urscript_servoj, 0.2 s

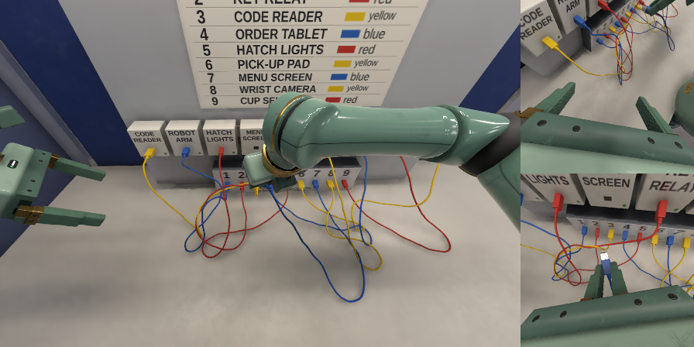R joints 99 26 -82 122 101 -110 111, 467 -32 189, 45 15 -88, 33 -94 1, 14. L joints 73 90 -54 126 135 -73 -10, 417 286 220, 29 -58 -76, -90 -45 0, 110. Torso joints 278. Base. Head -3 44. Camera 172 -4 497, 72 -4 -70, -5 -100 0
servoj([1.7246, 0.4468, -1.4284, 2.1290, 1.7663, -1.9267, 1.9378]) # right
rq_move(222) # right
servoj([1.2786, 1.5688, -0.9508, 2.2041, 2.3524, -1.2669, -0.1816]) # left
rq_move(0) # left
set_torso([0.278])
set_base([0.000, 0.000, 0.0000])
set_head([-0.0531, 0.7694])

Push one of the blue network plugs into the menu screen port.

servoj([1.7546, 0.3992, -1.4588, 2.0430, 1.7710, -1.9424, 2.0356]) # right
rq_move(255) # right
servoj([1.2785, 1.5688, -0.9510, 2.2037, 2.3529, -1.2668, -0.1826]) # left
